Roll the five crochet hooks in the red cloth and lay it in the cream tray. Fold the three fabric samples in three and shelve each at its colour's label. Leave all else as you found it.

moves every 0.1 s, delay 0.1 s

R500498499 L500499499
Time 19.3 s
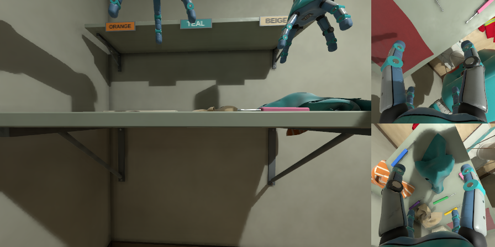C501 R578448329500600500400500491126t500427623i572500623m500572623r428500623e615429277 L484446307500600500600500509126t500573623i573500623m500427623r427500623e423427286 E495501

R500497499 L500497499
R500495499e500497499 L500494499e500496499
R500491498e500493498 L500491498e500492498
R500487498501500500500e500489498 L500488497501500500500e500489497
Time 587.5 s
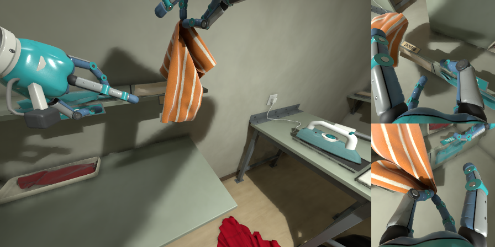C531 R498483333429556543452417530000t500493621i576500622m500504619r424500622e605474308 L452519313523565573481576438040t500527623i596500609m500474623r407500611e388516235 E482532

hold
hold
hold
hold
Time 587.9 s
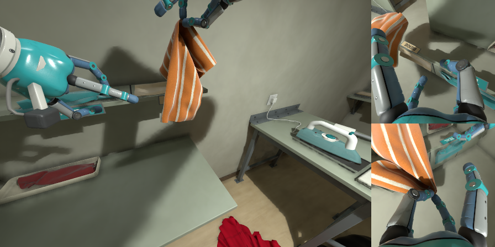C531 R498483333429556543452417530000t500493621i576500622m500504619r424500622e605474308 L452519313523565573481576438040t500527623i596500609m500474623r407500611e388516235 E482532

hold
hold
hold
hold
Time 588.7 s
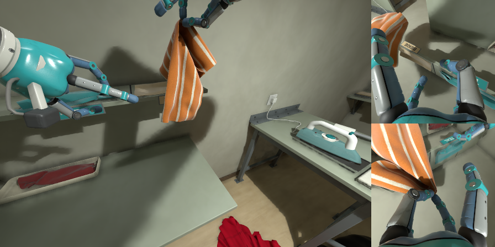C531 R498483333429556543452417530000t500493621i576500622m500504619r424500622e605474308 L452519313523565573481576438040t500527623i596500609m500474623r407500611e388516235 E482532

R499496499 L500498499502503500500
R498494498 L500499498504506500500
R496491497 L499500497506509501500
R494488496 L499500496508512501500
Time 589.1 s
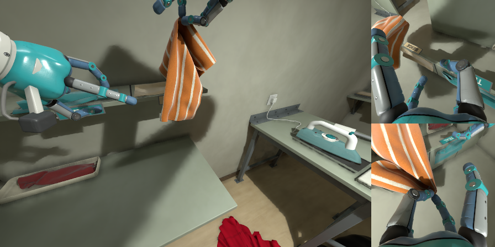C531 R498482333429556543452417530000t500493621i576500622m500504619r424500622e605473308 L452519313527562574477579443040t500527623i596500609m500474623r406500611e387516233 E482532

R494488496 L500501496510514501500
R494488496 L500500497511513501500
R494488496 L500500497511512501500
R494488496 L499501497511512501500
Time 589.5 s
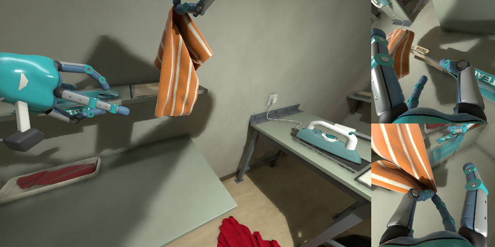C531 R495478332429556543452417530000t500493621i576500622m500504619r424500622e602471310 L453520312541551576466585460040t500527623i596500609m500474623r406500611e382516225 E482532

R494488496 L499502496512512501500
R494487496 L500501497513511501500
R494487496 L500501497513510501500
R494488497 L500500497513510501500
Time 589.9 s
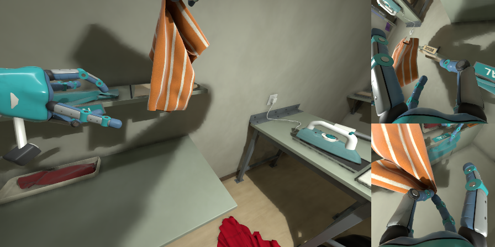C531 R492473330429556543452417530000t500493621i576500622m500504619r424500622e598469312 L453521311553538576459590483040t500527623i596500609m500474623r406500611e377515218 E482532

R494489496 L500501497513509501500
R494489496 L501501497514508500500
R494488496 L501501497515508500500
R494488496 L500501497515507501500
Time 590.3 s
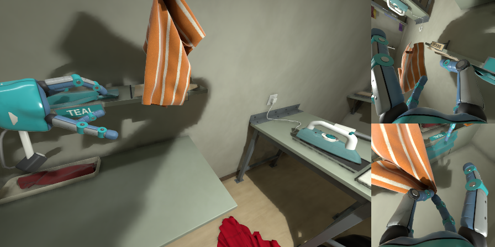C531 R489469329429556543452417530000t500493621i576500622m500504619r424500622e594466313 L453522310563523574458590507040t500527623i596500609m500474623r406500611e373512215 E482532

R494488496 L500500497515506501500
R494488496 L500500497515506501500
R494488496 L501501497516505500500
R494489496 L500501497516504500500
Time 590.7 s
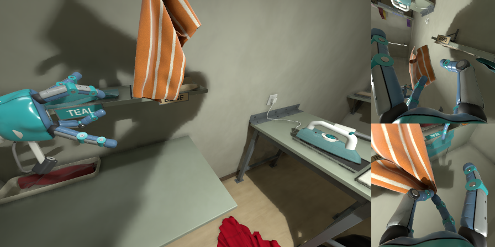C531 R486464328429556543452417530000t500493621i576500622m500504619r424500622e590463314 L453522309569507572458585532040t500527623i596500609m500474623r406500611e371508215 E482532

R495489496 L500502497516504500500
R495489497 L500501497516503501500
R495489497 L501501497516502500500
R494489497 L501501497516502500500
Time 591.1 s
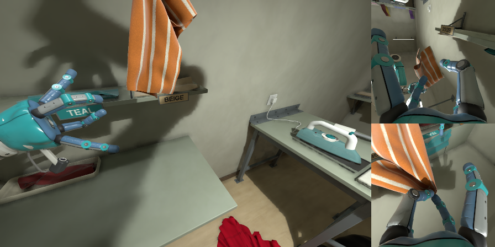C531 R484460327429556543452417530000t500493621i576500622m500504619r424500622e587461315 L453523308573491568460574553040t500527623i596500609m500474623r406500611e372510215 E482532

R494489496 L501502497516501500500
R494488496 L501501498516500499500
R495488496 L500501498516499499500
R495489497 L500501497516499499500
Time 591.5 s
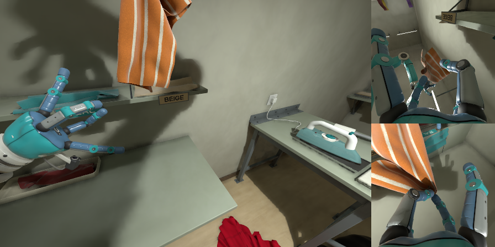C531 R481456326429556543452417530000t500493621i576500622m500504619r424500622e583458316 L453524307574474563461559570040t500527623i596500609m500474623r406500611e376516215 E482532

R495491497 L501501497513499499500
R497493497 L501500498509499499500
L501499499505499500500
R500497499
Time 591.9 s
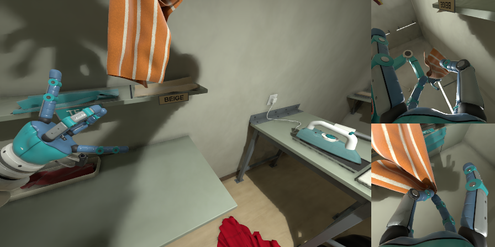C531 R479453325429556543452417530000t500493621i576500622m500504619r424500622e581456316 L453525306572463558460547579040t500527623i596500609m500474623r406500611e381521215 E482532

R500498499 L500498499
hold
hold
hold
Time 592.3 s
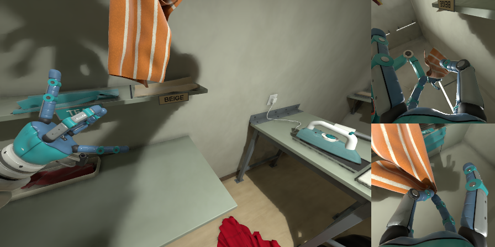C531 R479453325429556543452417530000t500493621i576500622m500504619r424500622e580455316 L453525306572463558460546579040t500527623i596500609m500474623r406500611e381521215 E482532

L500498500
hold
hold
hold
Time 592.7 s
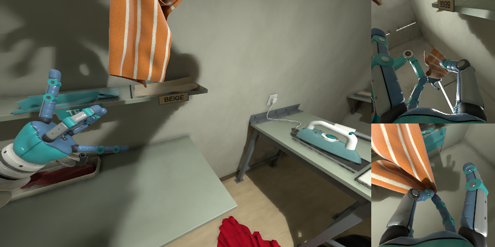C531 R479453325429556543452417530000t500493621i576500622m500504619r424500622e580455316 L453525306572463558460546579040t500527623i596500609m500474623r406500611e381521215 E482532

hold
hold
hold
hold
hold
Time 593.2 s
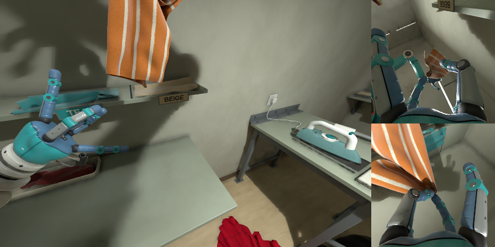C531 R479453325429556543452417530000t500493621i576500622m500504619r424500622e580455316 L453525306572463558460546579040t500527623i596500609m500474623r406500611e381521215 E482532

hold
hold
hold
hold
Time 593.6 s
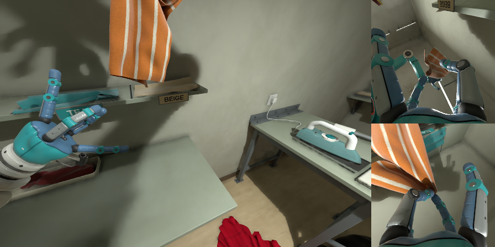C531 R479453325429556543452417530000t500493621i576500622m500504619r424500622e580455316 L453525306572463558460546579040t500527623i596500609m500474623r406500611e381521215 E482532

hold
hold
hold
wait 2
L500498497500498503500
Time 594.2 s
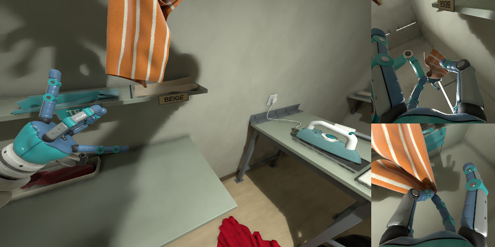C531 R479453325429556543452417530000t500493621i576500622m500504619r424500622e580455316 L453525306572463558460546579040t500527623i596500609m500474623r406500611e381521215 E482532

R500497499 L499499494500496506500
R500496499 L497499491499493510500
R500496499 L497499490499491514500
R500496499 L497499489499490515500
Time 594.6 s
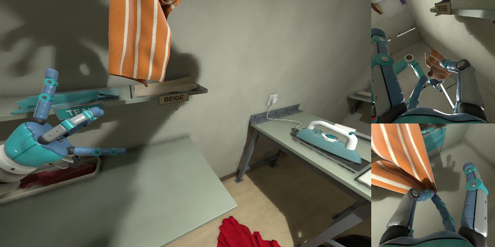C531 R479453325429556543452417530000t500493621i576500622m500504619r424500622e580455316 L453525304571470563451543576040t500527623i596500609m500474623r406500611e379521211 E482532

R500496500 L498500489500489514500t500499500
R500496500 L499500490500489514500
R500496499 L499499490500490515500
R500496499 L499499491501490515500
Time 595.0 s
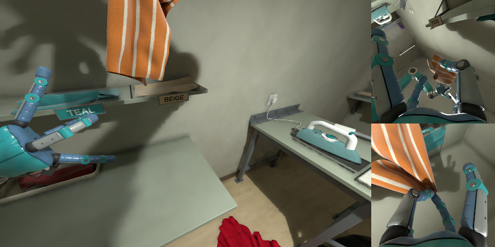C531 R479452325429556543452417530000t500493621i576500622m500504619r424500622e580455316 L451526301565486574432531566039t500526623i596500609m500474623r406500611e379523200 E482532

R500496500 L499499491501489514500t500499500m500502499
R500496500501501500500 L499498491501489514500t500500501m500501500
R500495499 L500498492501489515500t500500501
L500499493502490515500t500501500
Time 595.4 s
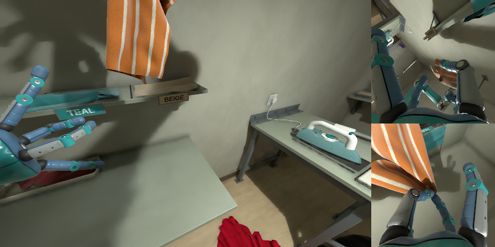C531 R479451326429556543453417530000t500493621i576500622m500504619r424500622e579454316 L451527297555498584417513554037t500525623i596500609m500474623r406500611e383528191 E482532

R499496499 L500499493502490514500t500500499e524517483
L500499493502489514500e528518483
R499497499 L500499494503489514500t500499500
L501498495503490514500
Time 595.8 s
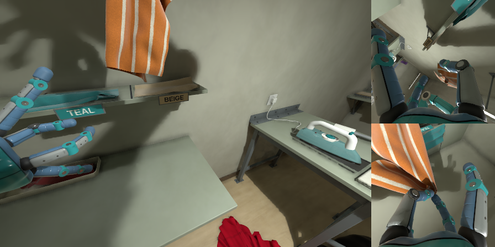C531 R478450326430556544453417529000t500493621i576500622m500504619r424500622e579453316 L450527295540507591409492540038t500526623i596500609m500474623r406500611e393535183 E482532

R499497499 L501498496503490514500t500500501m500501499
R499497499500501500500 L501498497503489514500m500501500
R500497499 L501499498503489514500
R500497499 L501498498504489514500t500499499
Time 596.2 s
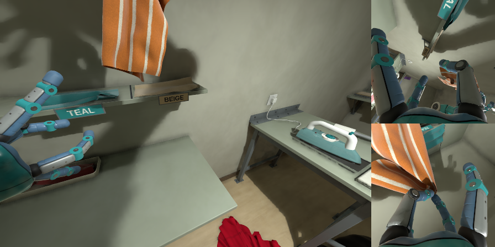C531 R478450326430556544453417530000t500493621i576500622m500504619r424500622e578453316 L450527293523510597408471525037t500525624i596500609m500475623r406500611e405541179 E482532

R500497499 L501498498504490514500
R499497499501501500500 L501498499504490514500
R498497498 L502498500504490514500
R496497497 L502497500505490514500
